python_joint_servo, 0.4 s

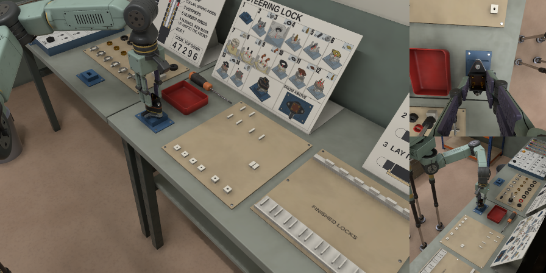R joints -55 100 78 114 77 97 34, 664 -20 88, 1 1 -100, -100 7 -1, 31. Torso joints 600. Base. Camera 154 -678 682, 55 49 -68, 66 -75 0
arm.servo_j([-0.963, 1.741, 1.359, 1.983, 1.336, 1.696, 0.586])
arm.gripper.move(0.031)
torso.move(0.600)
base.move(0.000, 0.000, 0.000)

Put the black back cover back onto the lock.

arm.servo_j([-0.964, 1.739, 1.360, 1.984, 1.338, 1.694, 0.586])
arm.gripper.move(0.041)
